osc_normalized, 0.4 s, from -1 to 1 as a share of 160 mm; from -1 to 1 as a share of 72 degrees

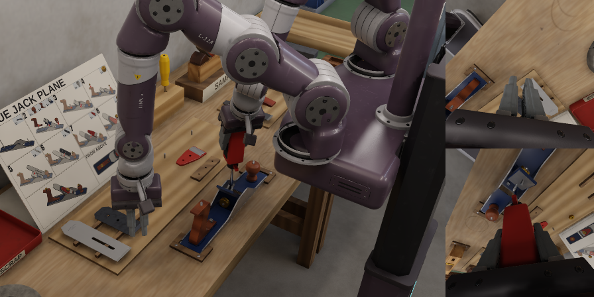R 296 37 1035, 27 -22 -94, 64 77 1, 46. L 319 389 1015, 0 0 -100, 77 64 0, 13. Base. Camera -217 1038 1836, 38 -71 -59, -86 -51 5

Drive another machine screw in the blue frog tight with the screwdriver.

[0.001, 0.003, 0.023, 0.000, 0.000, 0.000, 0.23, 0.000, 0.000, 0.000, 0.000, 0.000, 0.000, 0.73, 0.000, 0.000, 0.000]
